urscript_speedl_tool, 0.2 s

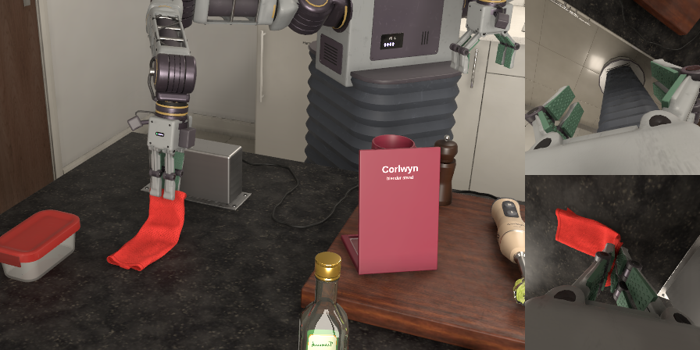R -181 662 1385, -9 98 -16, 37 18 91, 7. L 506 491 1685, 0 100 0, -92 0 -39, 112. Camera 761, 1 41 91, 100 -2 0

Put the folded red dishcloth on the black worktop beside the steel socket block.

speedl(in_tool([-0.007, 0.127, 0.095, -0.31, -0.05, 0.00]), a=5) # right
rq_move(237) # right
speedl(in_tool([0.000, 0.000, 0.000, 0.00, 0.00, 0.00]), a=5) # left
rq_move(0) # left
